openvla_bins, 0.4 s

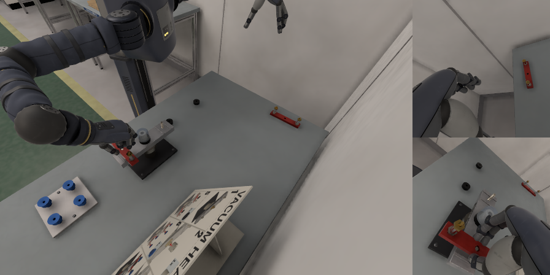R -249 30 556, -3 62 78, 67 -57 47, 19, tips 16 29 124, 23 63 125, 6 63 125, -10 43 56, -22 41 51. L 201 -389 664, -3 62 79, -97 -20 12, 96, tips 15 12 123, 21 -106 124, 4 -106 125, -13 -107 122, -28 -104 102. Base. Camera 587, 3 -62 -78

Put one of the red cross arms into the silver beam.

127 130 129 128 128 128 12 128 128 128 128 128 128 128 128 128 128 128 128 128 128 128 128 128 128 128 128 128 255 128 128 128 128 128 128 128 128 128 128 128 128 128 128 128 128 128 128
